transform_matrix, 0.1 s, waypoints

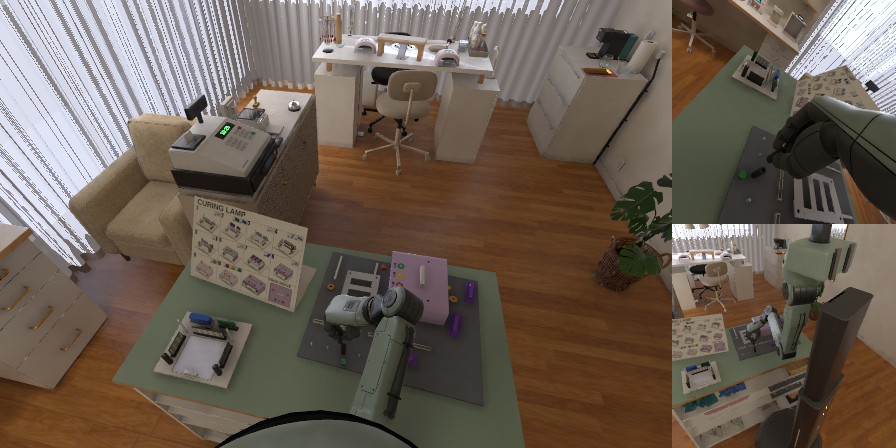R 503 -91 149, 4 4 -100, 59 80 5, 5, tips 20 42 148, 31 65 149, 8 67 149, -13 52 67. Base. Camera 109 -14 990, 69 -11 -72, -16 -99 0
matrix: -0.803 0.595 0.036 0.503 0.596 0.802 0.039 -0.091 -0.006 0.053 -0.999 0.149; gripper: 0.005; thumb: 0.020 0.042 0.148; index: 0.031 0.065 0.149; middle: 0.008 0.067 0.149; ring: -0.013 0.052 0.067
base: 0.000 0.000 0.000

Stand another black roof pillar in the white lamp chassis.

matrix: -0.806 0.591 0.036 0.512 0.592 0.805 0.048 -0.059 0.000 0.060 -0.998 0.161; gripper: 0.000; thumb: 0.021 0.057 0.143; index: 0.030 0.059 0.148; middle: 0.008 0.060 0.146
